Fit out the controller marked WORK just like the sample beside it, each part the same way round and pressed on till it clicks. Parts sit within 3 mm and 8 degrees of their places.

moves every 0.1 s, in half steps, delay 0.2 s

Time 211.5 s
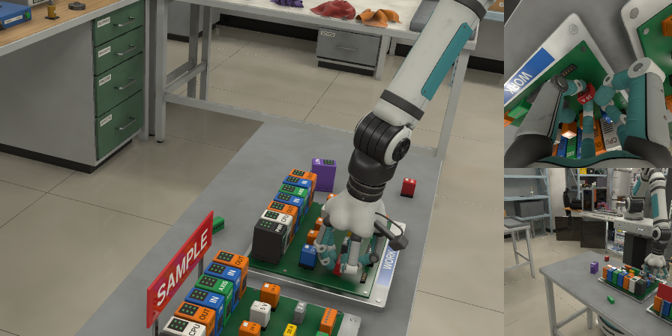C527 R551666483488599506407487534018t500481646i526491609m509513646r491513647l475492608e610520510

Rt500498501m502503500r498503500
Rt500501500m502502500r498503500
Rt500501500m503503500r498503500
Rm503503501r498503500
Rr498502500
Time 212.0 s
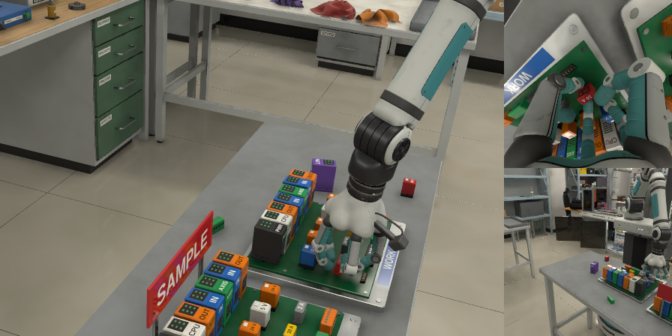C527 R551666483488599506407487534026t500477647i526491609m511516646r488517647l475492608e610520510

hold
Rm501501500r499501500
R502496501
R502480501
R501460503
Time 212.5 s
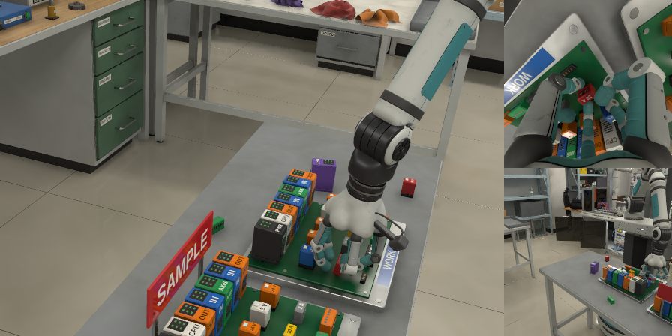C527 R551666483488599506407487534031t500477647i526491609m514519647r486519647l475492608e610520510

R496430505500502500500
R487408510499504497500
R462410523498512495500
R437430537496518494500
R416460545495522491500
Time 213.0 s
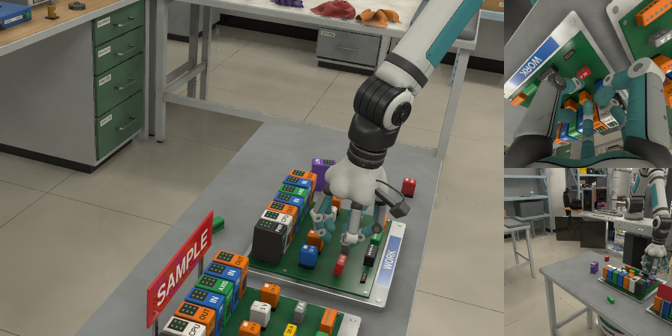C527 R548649485489599506408488536031t500477647i526491609m514519647r486520647l475492608e616513515

R404482553495524491500
R400500558496522494500
R399510560495518496500
R403522561495516496500
R405530560496514498500
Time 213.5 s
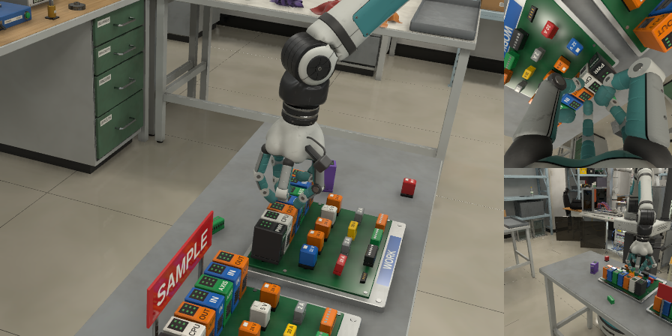C527 R523642499498600503416497555031t500477647i526491609m514519647r486520647l475492608e606518522

R412544561498510499500
R421554558
R441564547499502502500
R465564533
R486550518
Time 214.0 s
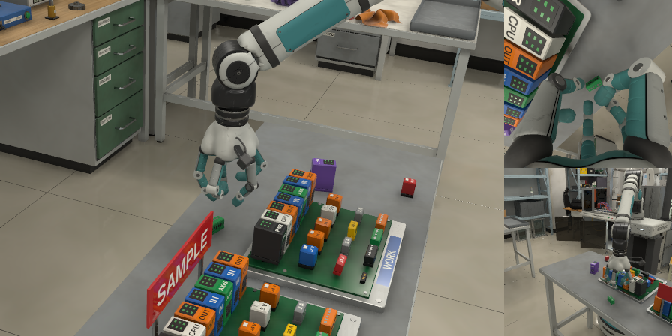C527 R499654515501600500422501562031t500477647i526491609m514519647r486520647l475492608e588540529

R499530508
R503512503
R502502501
hold
hold
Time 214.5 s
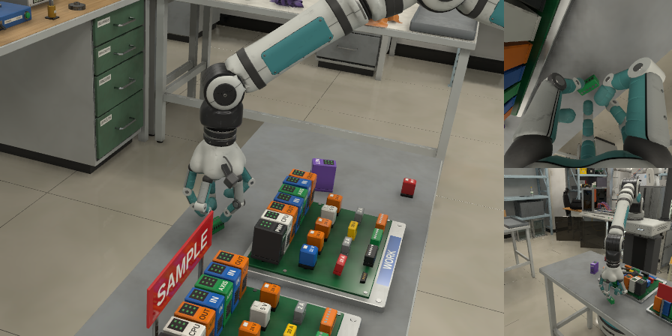C527 R495665519500600500422500563031t500477647i526491609m514519647r486520647l475492608e583550531

Rm502503500r498503500
hold
Rm502503500r498503500
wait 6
R503516503
R503532503
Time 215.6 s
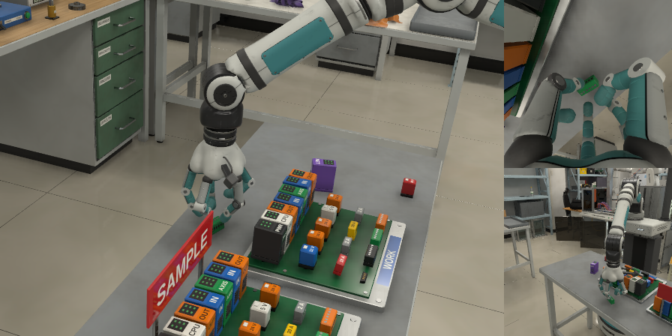C527 R495665518500600500422500563037t500477647i526491609m517523647r484523647l475492608e583550531

R503532503
R502522501
R502510501
hold
hold
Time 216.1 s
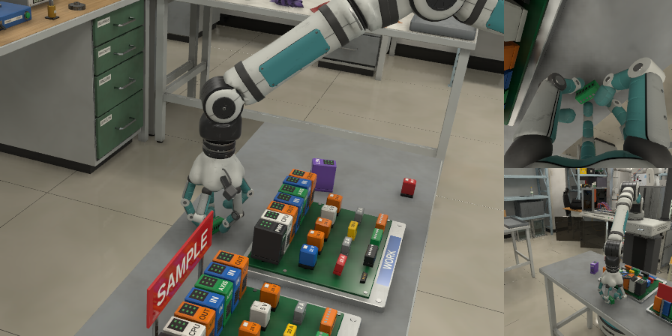C527 R495671519500600500422500563037t500477647i526491609m517523647r484523647l475492608e581554531

Rt500505501m498497500r502497500
hold
Rt500505500
Rt500505499m498497500r502497500
Rm498497500r502497500
Rm498497500r502497500
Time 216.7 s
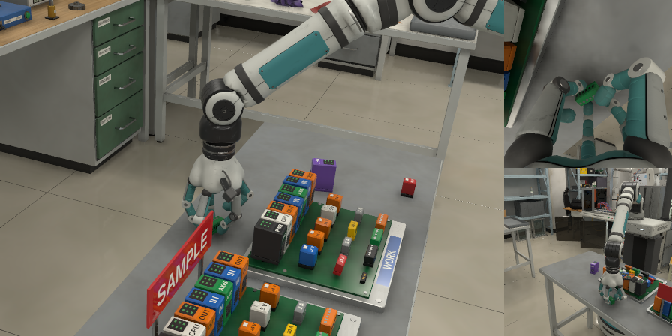C527 R495672519500600500422500563029t500482648i526491609m515520647r485521647l475492608e581555531

Rm498497500r502497500
Rm498497500r502497500
Rt500502499m498497500r502497499
Rm498498500r502496499
Rt500503499m497497500r502496499
Rt500504498m496496499
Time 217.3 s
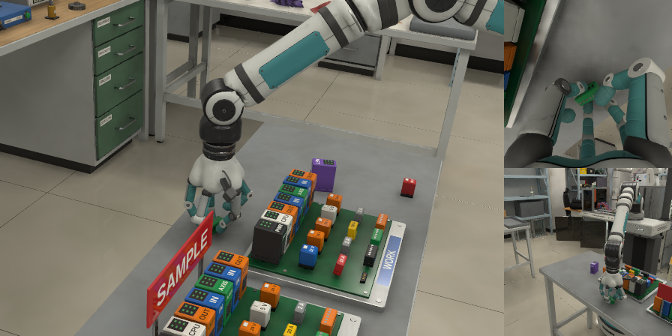C527 R495672519500600500422500563022t500485647i526491609m512517647r488517647l475492608e581555531

Rm496495497r503495499
R504496502t500505498m498496498r503495498
R504490502m499497498r504494497
R502476501
R503458499
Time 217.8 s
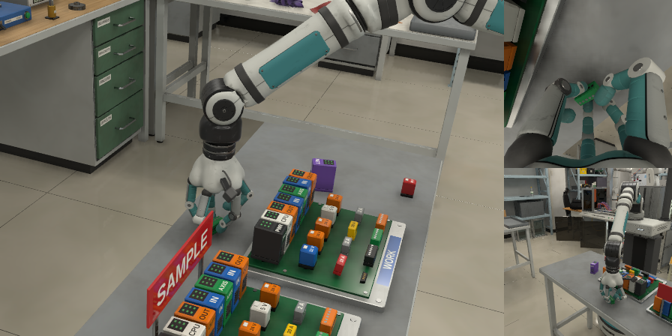C527 R495672519500600500422500563019t500485647i526491609m510515648r489515648l475492608e581554531

R507430494
R514406486
R532402470
R553412455500498500500
R573436444501492498500
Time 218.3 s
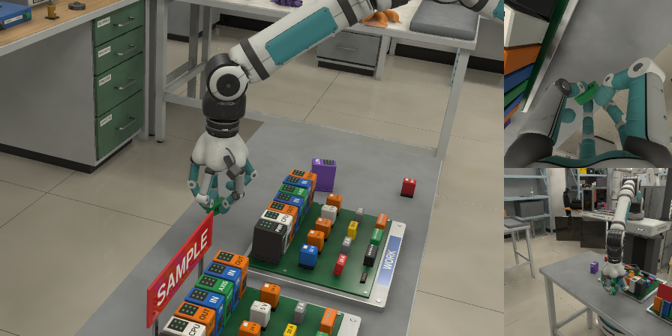C527 R496657517500600500422500563019t500485647i526491609m511516647r489515647l475492608e585544531

R586458439501486498500
R595480438500484500500
R598492441498482499500
R599504444499482497500
R599512444501482498500
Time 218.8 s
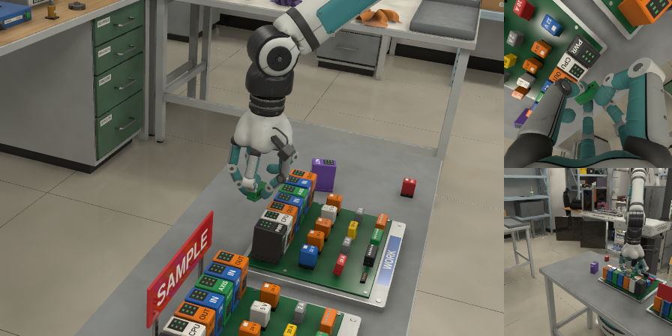C527 R517642501499600500417499555019t500485647i526491609m511516647r489515647l475492608e600524525

R600522447501480498500
R601530451498482499500
R598540457498486499500
R593548463498488499500
R575554475
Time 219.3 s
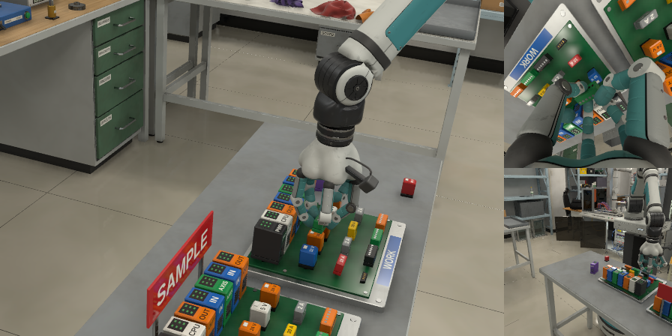C527 R544647486500600500408500540019t500485647i526491609m511516647r489515647l475492608e612515518

R556554486
R535542495501500498500
R516528502
R506512502
hold
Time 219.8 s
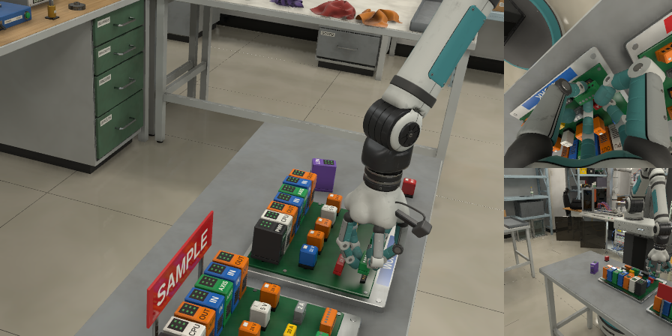C527 R562661479500600500406500534019t500485647i526491609m511516647r489515647l475492608e614516511

R502498501
hold
R501498503
R501500503501498498500
R501504503502496496500
R499508502
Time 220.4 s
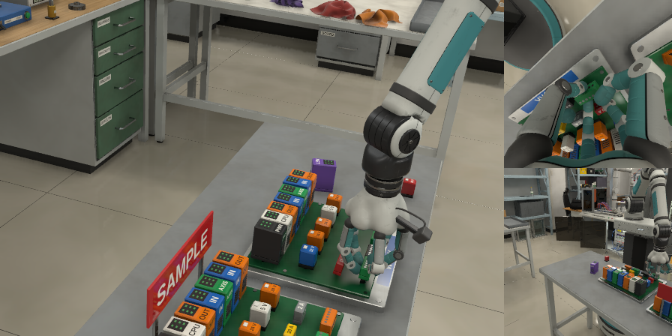C527 R562663480501600500406501534019t500485647i526491609m511516647r489515647l475492608e613517511

R501508503
R504506502
R502506501
hold
hold
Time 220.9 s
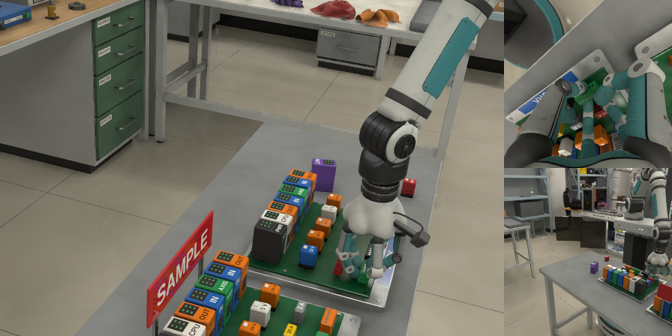C527 R562665480502600501406502533019t500485647i526491609m511516647r489515647l475492608e611519510

Rt500495500m502503500r498503500
hold
hold
Rt500495499m502503500r498503500
Rm502503500r498503500
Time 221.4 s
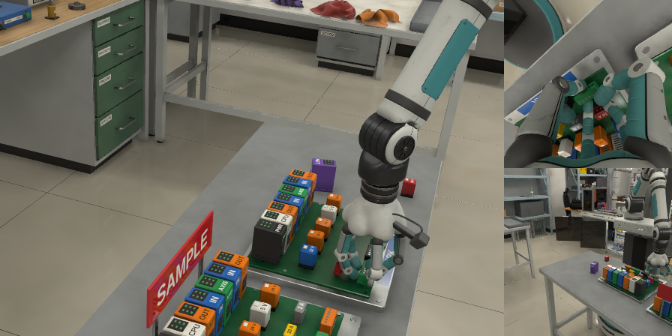C527 R562666480502600501406502533024t500481647i526491609m512518647r488517647l475492608e611519510

Rt500498500m502502500r498503500
Rm503502500r498503500
Rm503502500r498503500
Rm502503500r498503500
Rr498502500
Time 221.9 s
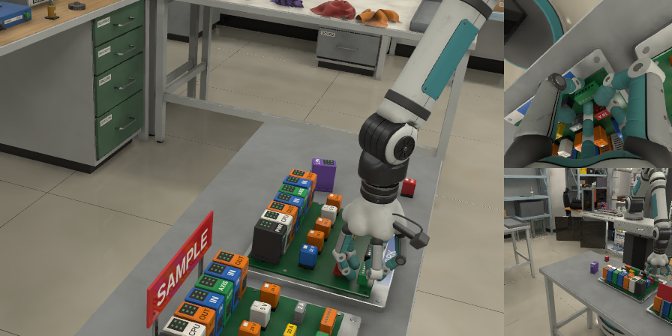C527 R562666480502600501406502533033t500477647i526491609m515521647r485521647l475492608e611519510

hold
hold
R504478502
R506462502499500502500
R506464502498500504500
R502474501498500504500
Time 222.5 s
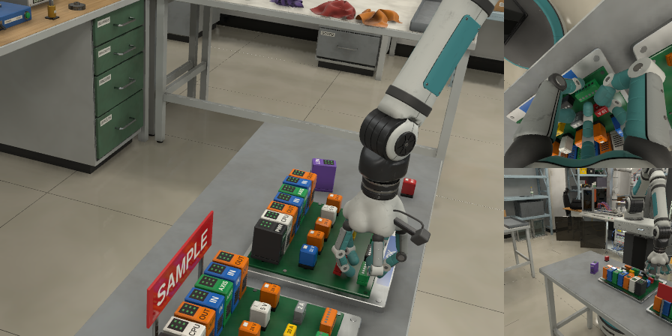C527 R562663480502600501406502533037t500477647i526491609m516523647r483523647l475492608e612518510

R500486500
hold
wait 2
Rt500505500m498497500r502497500
hold
Rt500505500
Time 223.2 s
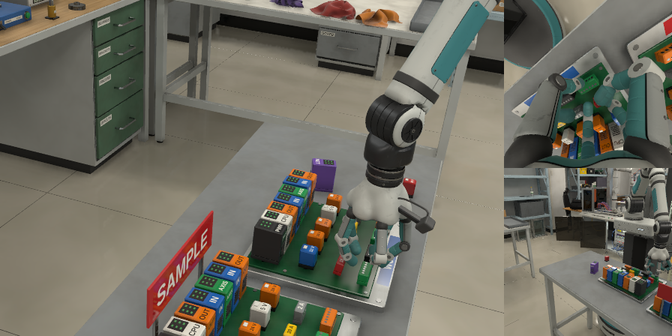C527 R562659480500600500406500533037t500477647i526491609m516523647r483523647l475492608e615515512

Rt500505500m498497500r502497500
Rt500505500m498497500r502497500
Rt500505500m498497500
Rt500505500m498497500r502497500
Rt500505499m498497500r502497500
